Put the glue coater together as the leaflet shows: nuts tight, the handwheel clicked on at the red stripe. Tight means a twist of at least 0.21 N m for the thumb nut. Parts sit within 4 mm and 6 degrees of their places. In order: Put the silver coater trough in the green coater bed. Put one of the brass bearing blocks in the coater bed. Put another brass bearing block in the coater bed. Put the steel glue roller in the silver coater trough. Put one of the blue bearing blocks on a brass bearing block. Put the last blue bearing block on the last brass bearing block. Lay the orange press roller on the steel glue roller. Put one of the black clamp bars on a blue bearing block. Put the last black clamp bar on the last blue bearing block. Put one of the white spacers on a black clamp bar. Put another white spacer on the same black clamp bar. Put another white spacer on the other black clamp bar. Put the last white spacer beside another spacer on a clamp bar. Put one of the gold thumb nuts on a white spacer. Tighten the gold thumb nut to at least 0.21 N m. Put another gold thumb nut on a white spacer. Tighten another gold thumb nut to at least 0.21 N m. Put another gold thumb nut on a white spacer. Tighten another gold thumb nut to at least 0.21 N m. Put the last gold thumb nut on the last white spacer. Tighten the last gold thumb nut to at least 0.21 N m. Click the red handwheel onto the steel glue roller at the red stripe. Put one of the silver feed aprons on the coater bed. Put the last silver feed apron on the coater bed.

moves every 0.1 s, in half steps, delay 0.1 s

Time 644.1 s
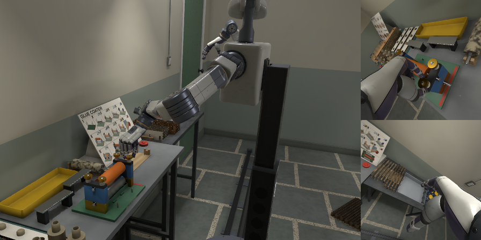C517 R551541730500600500408500540096t515488623i521606624m504606625r487607622l472604602e622557735 L450630545500600500580500560011t509472624i522437625m507455569r490458562l479460556e504557487

Lt500483497i501514496
Li499513496
Lt496499500i503500500
Lt494502500i504497500
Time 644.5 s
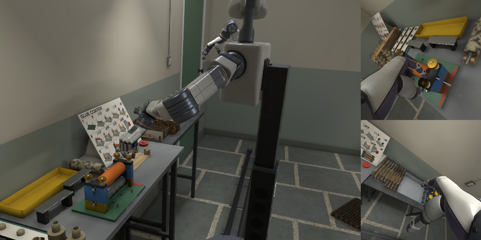C517 R551541730500600500408500540096t515488623i521606624m504606625r487607622l472604602e622557735 L450630545500600500580500560002t502466624i528443625m507455569r490458562l479460556e504557487

Lt495502500i504496500
Lt501505500i500494500
Lt509508500i492492500
Lt516508500i485492500
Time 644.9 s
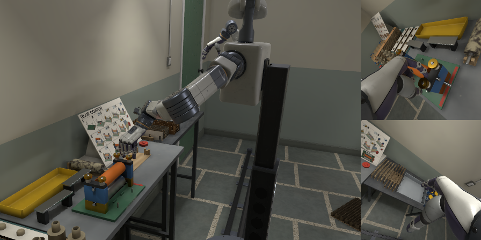C517 R551541730500600500408500540096t515488623i521606624m504606625r487607622l472604602e622557735 L450630544500600500580500560009t499470624i531437625m507455569r490458562l479460556e504557487

Lt516506500i486495501
Lt510499499i491501500
Lt504491498i498509498
Lt501485497i501515497
